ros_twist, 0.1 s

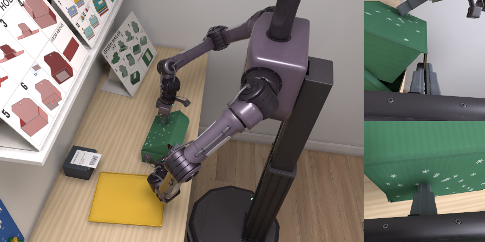R 447 -38 133, 10 12 -99, -5 99 12, 0. L 351 89 130, -8 -99 -9, -63 -2 77, 2. Base. Camera 121 1046 1349, 15 -67 -73, -96 -27 5

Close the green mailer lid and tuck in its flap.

right_twist: {linear: {x: 0.000, y: 0.000, z: 0.000}, angular: {x: 0.00, y: 0.00, z: 0.00}}
right_gripper: {position: 0.000}
left_twist: {linear: {x: 0.016, y: 0.000, z: -0.028}, angular: {x: 0.02, y: -0.73, z: 0.01}}
left_gripper: {position: 0.000}
cmd_vel: {linear: {x: 0.000, y: 0.000}, angular: {z: 0.00}}
